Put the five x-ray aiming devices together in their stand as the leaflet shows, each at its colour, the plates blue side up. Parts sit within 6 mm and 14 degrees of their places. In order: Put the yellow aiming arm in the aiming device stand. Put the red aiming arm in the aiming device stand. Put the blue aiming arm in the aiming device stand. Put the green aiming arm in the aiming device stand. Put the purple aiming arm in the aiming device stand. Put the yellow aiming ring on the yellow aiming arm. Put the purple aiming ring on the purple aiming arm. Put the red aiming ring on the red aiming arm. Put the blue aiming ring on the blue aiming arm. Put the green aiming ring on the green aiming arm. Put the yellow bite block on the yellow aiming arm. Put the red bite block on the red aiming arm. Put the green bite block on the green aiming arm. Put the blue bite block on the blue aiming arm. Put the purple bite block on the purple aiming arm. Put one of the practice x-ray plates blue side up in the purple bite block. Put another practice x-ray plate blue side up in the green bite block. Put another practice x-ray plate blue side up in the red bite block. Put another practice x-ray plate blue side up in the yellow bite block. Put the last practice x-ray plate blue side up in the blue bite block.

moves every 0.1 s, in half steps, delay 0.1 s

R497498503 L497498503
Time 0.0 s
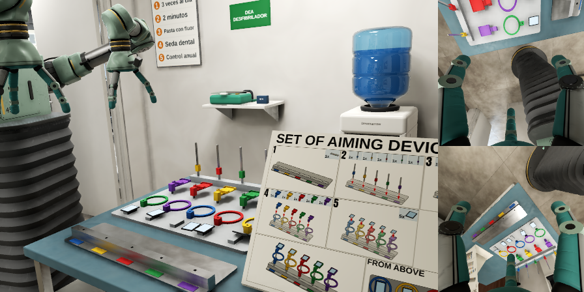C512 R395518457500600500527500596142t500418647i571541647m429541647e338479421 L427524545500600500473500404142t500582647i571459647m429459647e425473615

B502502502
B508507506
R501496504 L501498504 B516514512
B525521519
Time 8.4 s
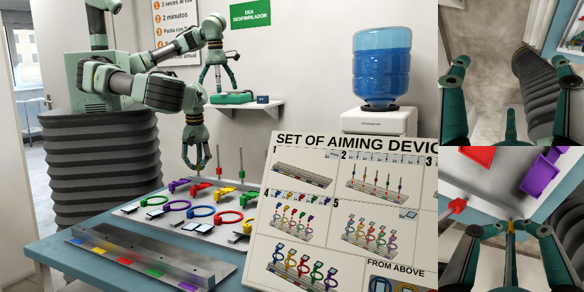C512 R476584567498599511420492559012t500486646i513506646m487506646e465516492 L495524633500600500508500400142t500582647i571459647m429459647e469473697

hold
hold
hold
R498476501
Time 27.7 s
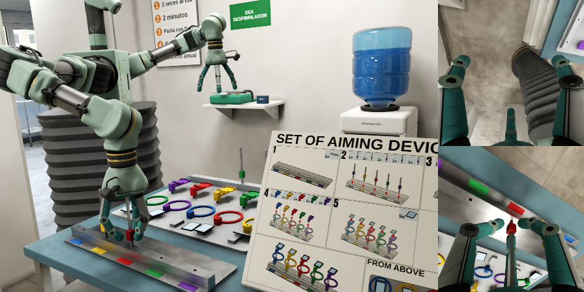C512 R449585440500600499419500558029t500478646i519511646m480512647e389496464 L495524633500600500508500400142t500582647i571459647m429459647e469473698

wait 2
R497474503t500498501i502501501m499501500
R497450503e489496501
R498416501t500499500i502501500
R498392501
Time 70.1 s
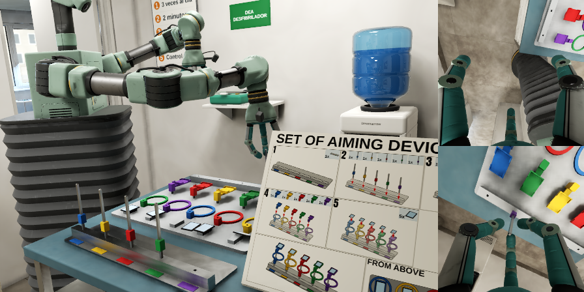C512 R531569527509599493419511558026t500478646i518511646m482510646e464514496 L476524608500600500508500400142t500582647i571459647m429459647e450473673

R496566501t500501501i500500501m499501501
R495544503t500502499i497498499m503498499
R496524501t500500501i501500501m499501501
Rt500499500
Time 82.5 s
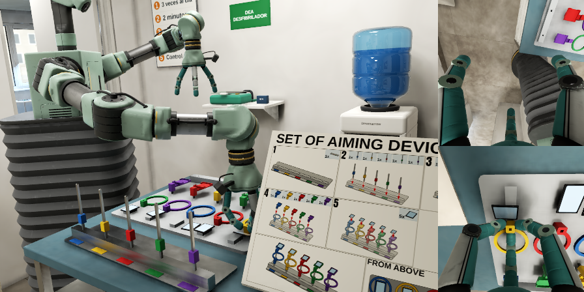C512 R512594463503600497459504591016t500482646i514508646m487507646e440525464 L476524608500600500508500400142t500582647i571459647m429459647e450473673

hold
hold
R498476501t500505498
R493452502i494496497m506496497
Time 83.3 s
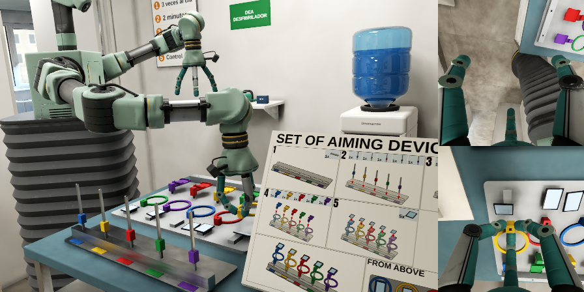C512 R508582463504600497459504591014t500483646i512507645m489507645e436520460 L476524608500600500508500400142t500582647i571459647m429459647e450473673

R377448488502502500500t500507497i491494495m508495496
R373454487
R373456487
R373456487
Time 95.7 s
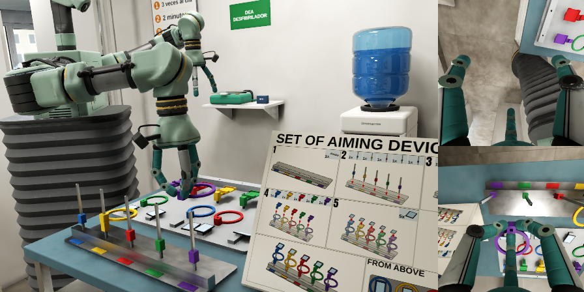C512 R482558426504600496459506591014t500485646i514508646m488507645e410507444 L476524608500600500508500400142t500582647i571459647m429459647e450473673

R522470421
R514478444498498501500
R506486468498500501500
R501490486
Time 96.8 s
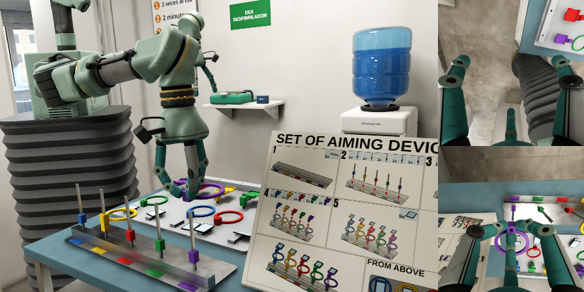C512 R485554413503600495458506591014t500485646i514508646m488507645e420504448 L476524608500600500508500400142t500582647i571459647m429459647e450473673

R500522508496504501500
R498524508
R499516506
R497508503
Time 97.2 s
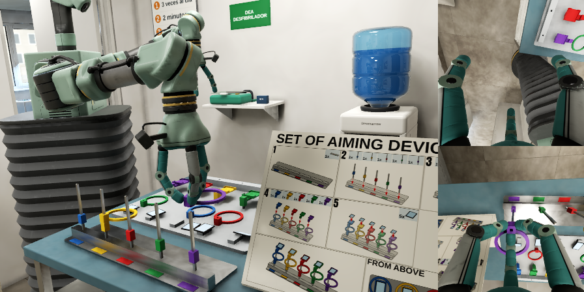C512 R486557414503600493460507591014t500485646i514508646m488507645e420506448 L476524608500600500508500400142t500582647i571459647m429459647e450473673

R497506503
R497510503
R495512503
hold
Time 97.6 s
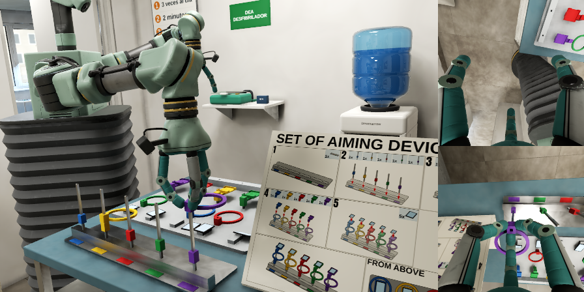C512 R486559414503600493460507591014t500485646i514508646m488507645e420507448 L476524608500600500508500400142t500582647i571459647m429459647e450473673

R497502503
hold
hold
hold
R497516503
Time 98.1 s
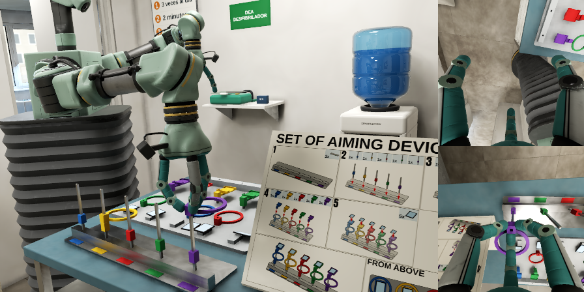C512 R486561414503600493460507591014t500485646i514508646m488507645e420508448 L476524608500600500508500400142t500582647i571459647m429459647e450473673

R497536503
R497558503498500501500
R499566506
R499562506496500501500
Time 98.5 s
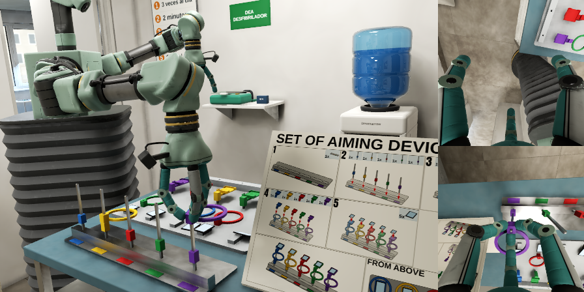C512 R486566414502600493460508591014t500485646i514508646m488507645e420510448 L476524608500600500508500400142t500582647i571459647m429459647e450473673

R499552506
R497538505498500501500
R497526503
R497514503
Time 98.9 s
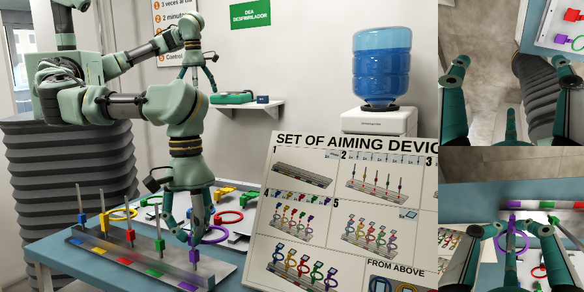C512 R486577414501600491460509591014t500485646i514508646m488507645e420514448 L476524608500600500508500400142t500582647i571459647m429459647e450473673

R497506503t500506497i493495496m506497497
Rt500502499i498498499m502499499
Rt500499500i501500500m499500500
Rt500498500i502501500m498501500
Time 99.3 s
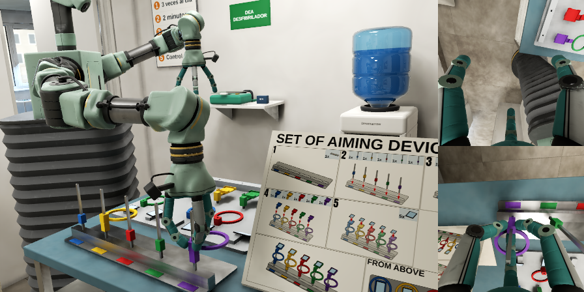C512 R486579414501600491460509591015t500485646i515508646m487507645e421515449 L476524608500600500508500400142t500582647i571459647m429459647e450473673

R498498501t500497500i503502500m497502500
Rt500496500i503502500m496502500
Rt500494500i504503500m494504501
Ri502501501m493504502
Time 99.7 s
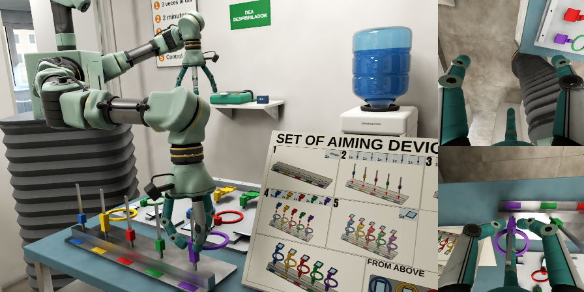C512 R486579414501600491460509591022t500481647i518510646m484508645e421515449 L476524608500600500508500400142t500582647i571459647m429459647e450473673

Rm497502501
hold
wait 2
R497474503t500501500m501500500
R497448503
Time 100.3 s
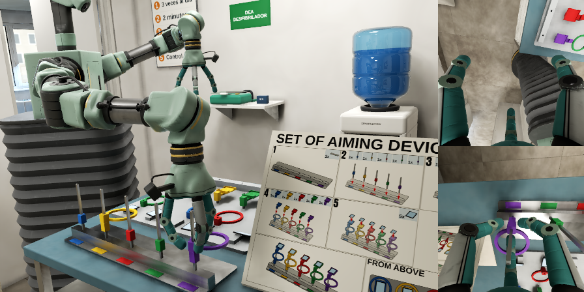C512 R486579414501600491460509591029t500477646i519511647m480511646e421515449 L476524608500600500508500400142t500582647i571459647m429459647e450473673

R497410503
R496390509
R500398535
R504428567502500500500
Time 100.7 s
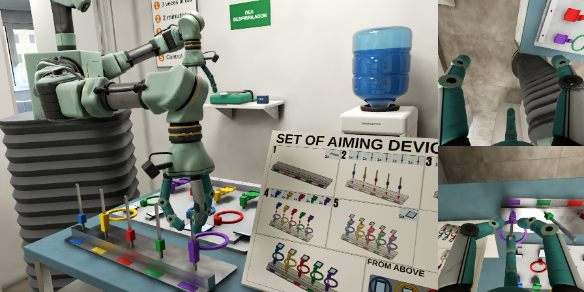C512 R486565415501600491460509591028t500478646i519511647m481511646e419508447 L476524608500600500508500400142t500582647i571459647m429459647e450473673

R509478597504500501500
R513518613506500501500
R515546621506498501500
R515556623506498500500
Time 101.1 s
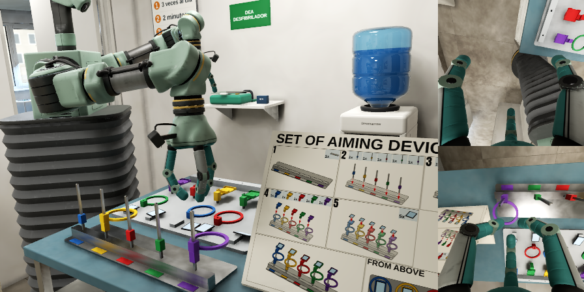C512 R488560428501600492460507591028t500478646i519511647m481511646e418508447 L476524608500600500508500400142t500582647i571459647m429459647e450473673

R513558623506498500500e516528510
R511558622506500500500e523528514
R511558620506500501500
R513558621506500501500
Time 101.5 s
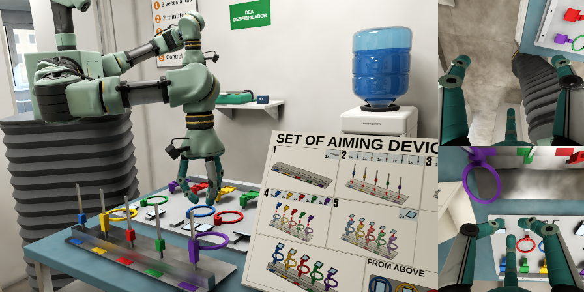C512 R491572452501600496459504591028t500478646i519511647m481511646e420514448 L476524608500600500508500400142t500582647i571459647m429459647e450473673

R513556613506500501500
R510550601506500500500
R507536578
R504524557
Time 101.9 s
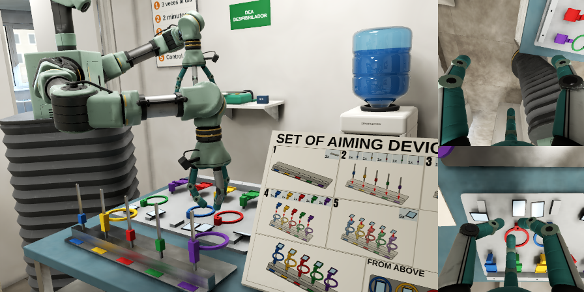C512 R493581469500600498459501591028t500478646i519511647m481511646e425519452 L476524608500600500508500400142t500582647i571459647m429459647e450473673

R502512533502498500500
R499504514
hold
hold
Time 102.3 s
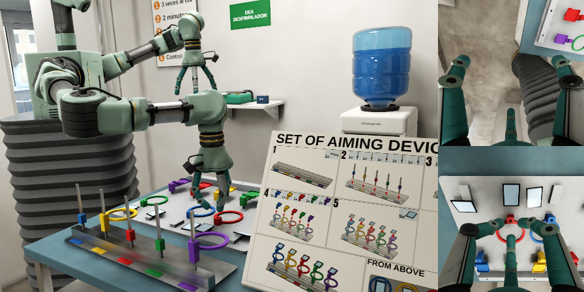C512 R494585476500600500458500591028t500478646i519511647m481511646e427522454 L476524608500600500508500400142t500582647i571459647m429459647e450473673

hold
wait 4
R499516504t500502500i497498499m502499500
R501534504500502500500t500505498i492496497m506496498
R501546504t500501500i497499499m501499500
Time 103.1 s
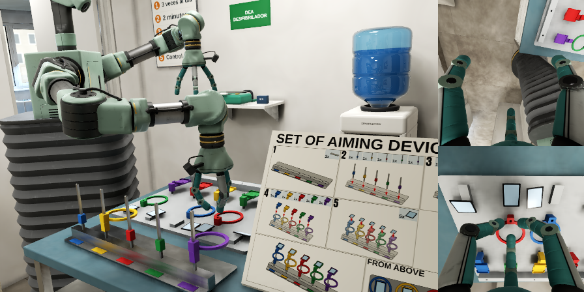C512 R494586476500600500458500591026t500479646i518510646m482511646e427522454 L476524608500600500508500400142t500582647i571459647m429459647e450473673

R500542502i502501501m499501501
R498526501t500498501
hold
hold
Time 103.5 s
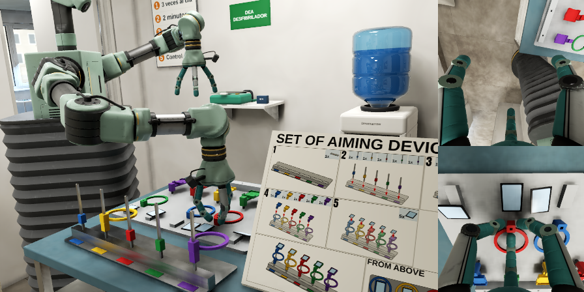C512 R495594476500600500459500591025t500479646i518510647m482511647e428526455 L476524608500600500508500400142t500582647i571459647m429459647e450473673

Rt500504500i496498500m504498500
Ri495498500m505497500
R498498501t500505500
Rt500502499i496498498m504498498
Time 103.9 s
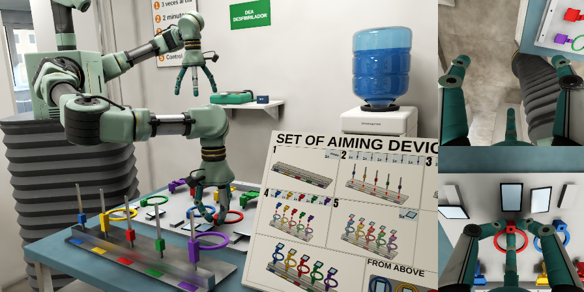C512 R495594476500600500459500591018t500483646i515509647m485509647e428526455 L476524608500600500508500400142t500582647i571459647m429459647e450473673

Rt500505498i492495496m507496496
Rt500505498m507496496
Rt500506498
Ri493495496
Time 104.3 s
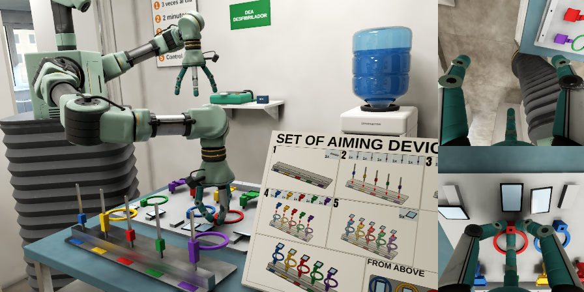C512 R495594476500600500459500591014t500484646i513508646m488507646e428526455 L476524608500600500508500400142t500582647i571459647m429459647e450473673

hold
hold
R498476501t500506497
R494452500m507496497
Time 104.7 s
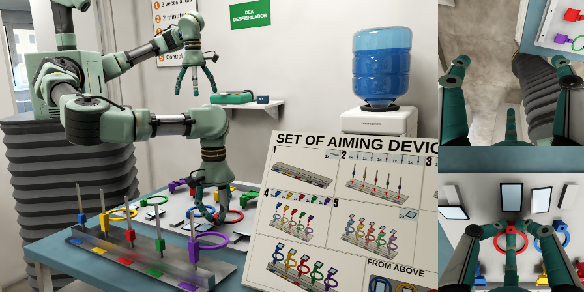C512 R495593476499600500459500591014t500484646i513508646m488507646e428526455 L476524608500600500508500400142t500582647i571459647m429459647e450473673

R482422489i492494496
R463408474
R439410454498500500500t500507497
R418424440
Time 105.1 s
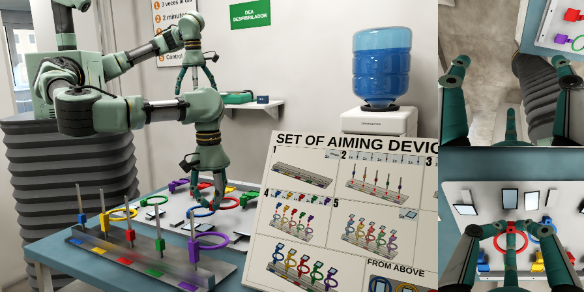C512 R491581474500600500459500591014t500484646i513508646m488507646e425521452 L476524608500600500508500400142t500582647i571459647m429459647e450473673

R408436432
R404440429
R406440429498500501500
R406440429
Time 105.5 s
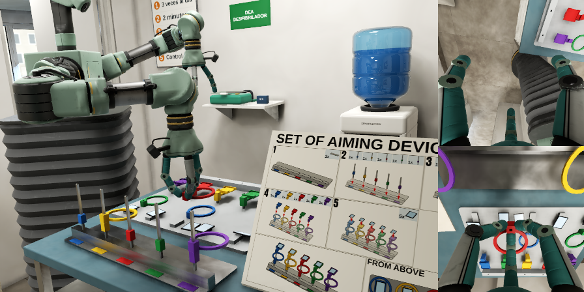C512 R476570462500600499459501591014t500484646i513508646m488507646e410512444 L476524608500600500508500400142t500582647i571459647m429459647e450473673

R406440429
R406442429
R411446435500498502500
R421452443
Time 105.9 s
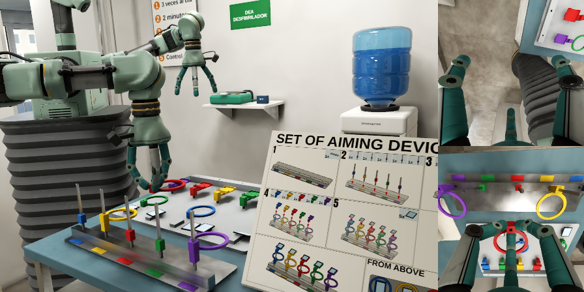C512 R458559447500600498459502591014t500484646i513508646m488507646e388500439 L476524608500600500508500400142t500582647i571459647m429459647e450473673

R439460456
R456470468498500500500
R475482484
hold
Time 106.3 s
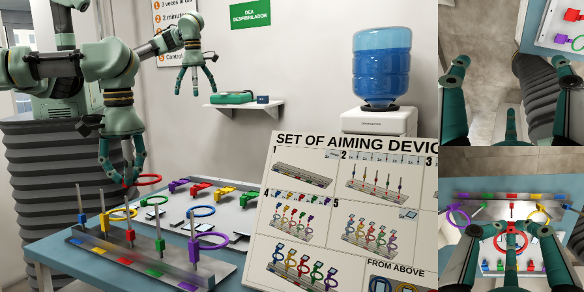C512 R450554441500600497458502591014t500484646i513508646m488507646e380496438 L476524608500600500508500400142t500582647i571459647m429459647e450473673

R496496501500500502500
hold
hold
hold
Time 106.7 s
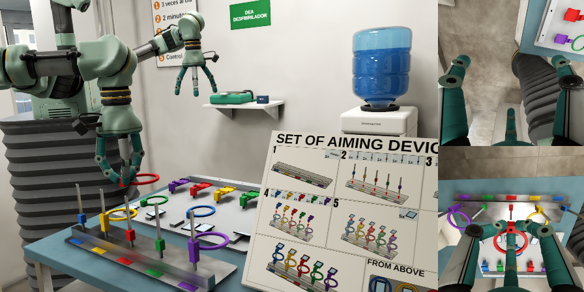C512 R449554441499600497458502591014t500484646i513508646m488507646e379495438 L476524608500600500508500400142t500582647i571459647m429459647e450473673

Ri493493496
hold
hold
R498510501502500499500
R498520500505500497500i491493495
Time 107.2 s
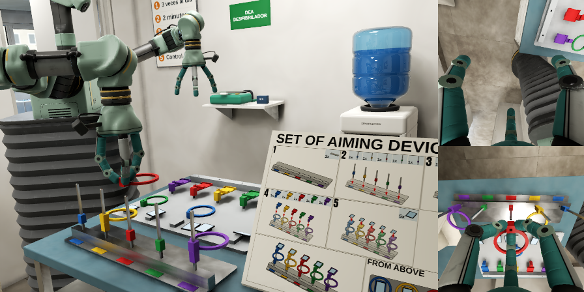C512 R449554441499600497458502591014t500484646i513508646m488507646e379495438 L476524608500600500508500400142t500582647i571459647m429459647e450473673

R496526499
R496520499t500508496m507496496
R498518501m508496496
R497514503
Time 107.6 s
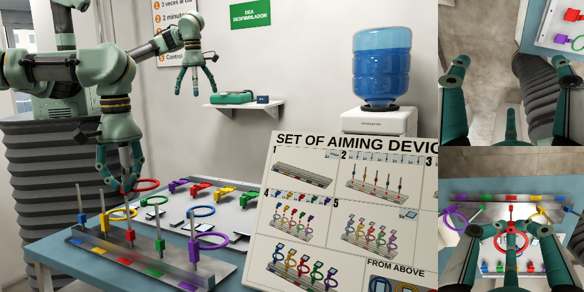C512 R449558440500600499458501591014t500484646i513508646m488507646e378495438 L476524608500600500508500400142t500582647i571459647m429459647e450473673

R497510503i490493494
hold
hold
hold
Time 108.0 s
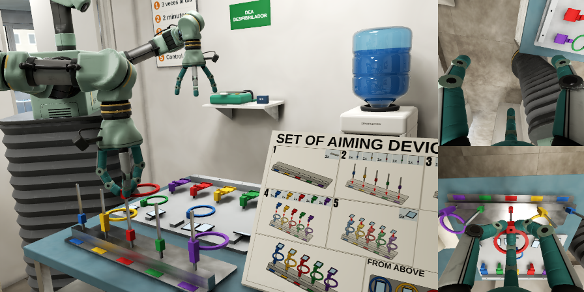C512 R449561440500600499458501591013t500485646i513508646m488507646e378496438 L476524608500600500508500400142t500582647i571459647m429459647e450473673

R497516503
R499536504
R499558504498500501500
R501566504
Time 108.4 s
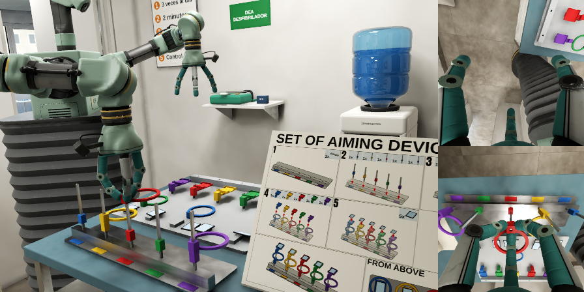C512 R449565441500600499458501591013t500485646i513508646m488507646e379496438 L476524608500600500508500400142t500582647i571459647m429459647e450473673

R499562504495500503500
R499552504
R497538503
R497528503
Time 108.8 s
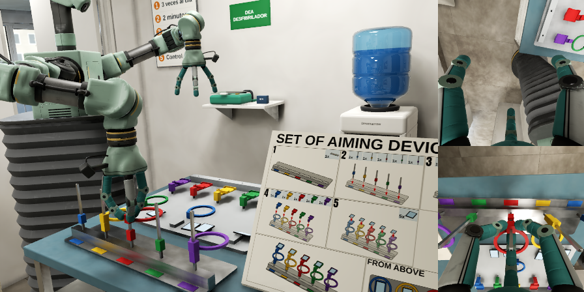C512 R449576441498600497458502591013t500485646i513508646m488507646e382498438 L476524608500600500508500400142t500582647i571459647m429459647e450473673

R498516501
R498506501t500506497i493494496m505496497
Rt500502499i498498499m502499499
Rt500499500i501500500m499501500
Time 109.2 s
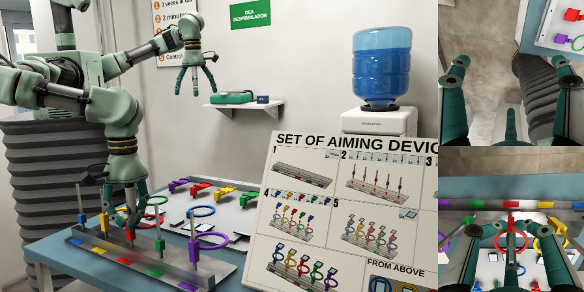C512 R449579441498600497458502591014t500484646i513508646m488507646e383499438 L476524608500600500508500400142t500582647i571459647m429459647e450473673

Rt500498500i502501500m498501500
Rt500497500i503502500m497502500
Rt500496500i503502500m496502500
Rt500496500i504502500m495503500
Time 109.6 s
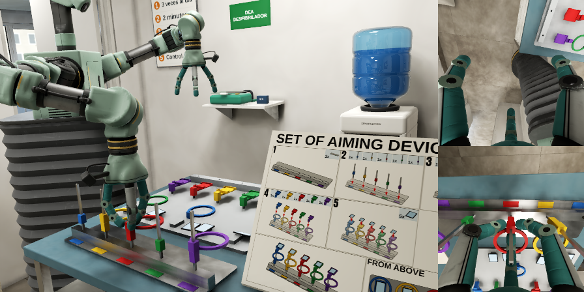C512 R449579441498600497458502591020t500481646i516509646m486509646e383499438 L476524608500600500508500400142t500582647i571459647m429459647e450473673

Ri503502500
Rt500498500m497502500
hold
hold
hold
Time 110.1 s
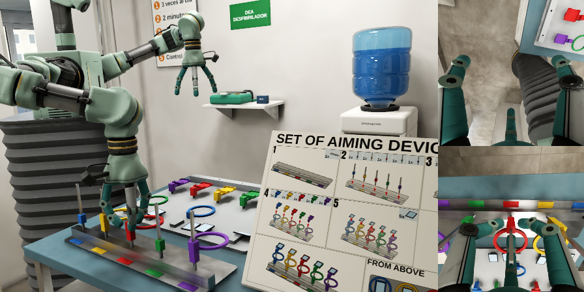C512 R449579441498600497458502591029t500477646i519511646m481512646e383499438 L476524608500600500508500400142t500582647i571459647m429459647e450473673

R498474501t500501500i498498499m502499500
R498450501t500505498i493496497m506496498
R500412502t500501500i499499500m500499500e488496499
R500390506t500499501i502501501m498501501
R507386520502490500500
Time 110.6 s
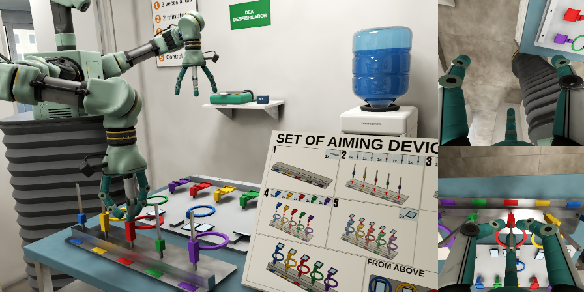C512 R449572441498600497458502591022t500480645i516509645m484509645e381498438 L476524608500600500508500400142t500582647i571459647m429459647e450473673

R516408537502480500500
R531460565504460499500
R544510587506446500500
R553546602506436500500
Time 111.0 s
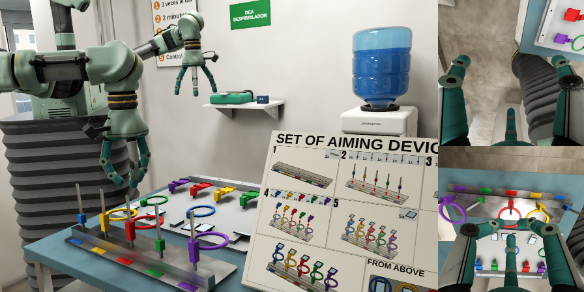C512 R453556448499600498445501584028t500478647i519511646m481511646e385499438 L476524608500600500508500400142t500582647i571459647m429459647e450473673

R556556607507434498500
R553558608509434498500
R553558608509434498500
R553558608509434498500
